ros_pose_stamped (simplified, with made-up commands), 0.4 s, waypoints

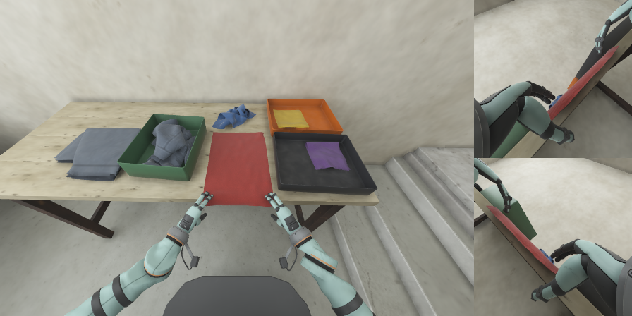R 393 -120 789, 70 34 -63, 57 28 77, 66, tips 13 0 105, 18 77 106, 4 79 106. L 395 106 790, 69 -34 -64, -57 28 -77, 65, tips 13 0 105, 18 -79 106, 4 -78 105. Base. Head 0 40. Camera 162 0 1327, 65 0 -76, 0 -100 0
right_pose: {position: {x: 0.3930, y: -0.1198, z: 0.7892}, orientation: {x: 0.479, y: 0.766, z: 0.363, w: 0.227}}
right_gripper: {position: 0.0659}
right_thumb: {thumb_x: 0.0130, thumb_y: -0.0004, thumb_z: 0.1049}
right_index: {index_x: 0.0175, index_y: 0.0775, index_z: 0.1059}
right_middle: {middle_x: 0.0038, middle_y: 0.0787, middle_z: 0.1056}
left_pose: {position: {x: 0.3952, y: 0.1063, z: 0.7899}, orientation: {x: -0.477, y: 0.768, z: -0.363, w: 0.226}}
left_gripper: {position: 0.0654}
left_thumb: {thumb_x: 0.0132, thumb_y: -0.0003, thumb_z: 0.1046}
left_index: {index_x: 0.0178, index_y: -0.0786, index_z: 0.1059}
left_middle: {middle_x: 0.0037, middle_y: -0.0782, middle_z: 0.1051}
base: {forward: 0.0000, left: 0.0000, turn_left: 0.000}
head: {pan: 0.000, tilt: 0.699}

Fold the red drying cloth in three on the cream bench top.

right_pose: {position: {x: 0.4015, y: -0.1144, z: 0.7950}, orientation: {x: 0.474, y: 0.759, z: 0.379, w: 0.238}}
right_gripper: {position: 0.0471}
right_thumb: {thumb_x: 0.0130, thumb_y: 0.0096, thumb_z: 0.1049}
right_index: {index_x: 0.0175, index_y: 0.0686, index_z: 0.1058}
right_middle: {middle_x: 0.0038, middle_y: 0.0681, middle_z: 0.1056}
left_pose: {position: {x: 0.4022, y: 0.1013, z: 0.7950}, orientation: {x: -0.472, y: 0.759, z: -0.381, w: 0.236}}
left_gripper: {position: 0.0451}
left_thumb: {thumb_x: 0.0132, thumb_y: -0.0107, thumb_z: 0.1045}
left_index: {index_x: 0.0178, index_y: -0.0677, index_z: 0.1057}
left_middle: {middle_x: 0.0035, middle_y: -0.0684, middle_z: 0.1051}
base: {forward: -0.0001, left: 0.0000, turn_left: 0.000}
